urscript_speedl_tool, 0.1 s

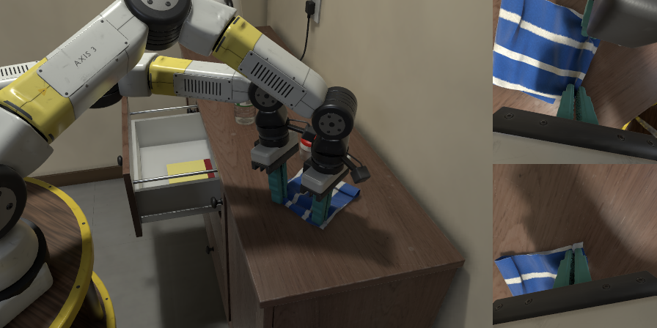R 157 646 680, 0 100 5, -64 4 -77, 4. L 75 645 748, 11 99 -8, -62 1 -78, 7. Camera 884, 0 60 80, 100 0 0

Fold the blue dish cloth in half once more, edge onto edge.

speedl(in_tool([-0.003, -0.008, -0.027, 0.00, 0.00, 0.00]), a=5) # right
rq_move(242) # right
speedl(in_tool([0.008, -0.008, -0.027, 0.00, 0.00, 0.00]), a=5) # left
rq_move(240) # left
